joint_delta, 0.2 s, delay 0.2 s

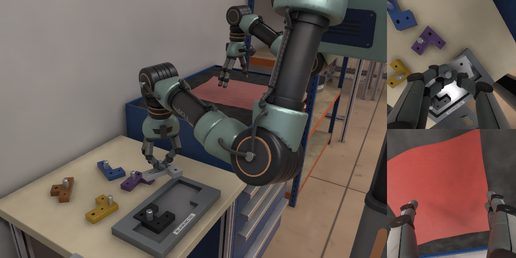R joints 27 0 88 0 -115 -90, 545 -237 1033, 0 0 -100, 0 100 0, 126, tips 0 -75 146, 12 74 147, -12 74 147. L joints -9 20 116 25 -100 66, 384 292 955, 7 -9 -99, -55 -83 3, 0, tips 0 7 144, 12 -13 147, -12 -2 144. Torso joints 885. Base. Camera -180 801 1416, 60 -67 -43, -74 -67 2

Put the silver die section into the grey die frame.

R501501496501502500500 L412595530587585694501t500487493i500518492m500502499 B500500500
